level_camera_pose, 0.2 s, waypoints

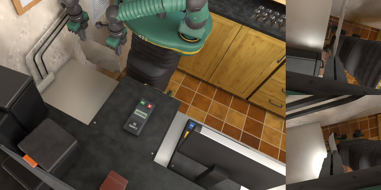R -217 858 877, 8 99 14, 45 -16 88, 2. L -29 842 781, 7 99 14, 45 -16 88, 2. Base. Camera 1966, 10 84 53, 99 -11 0
R446714469508599514545484588002 L493710445507599514545484588002 B500500500

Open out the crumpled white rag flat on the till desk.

R442724463504599509545490589006 L489720438505599509544490589000
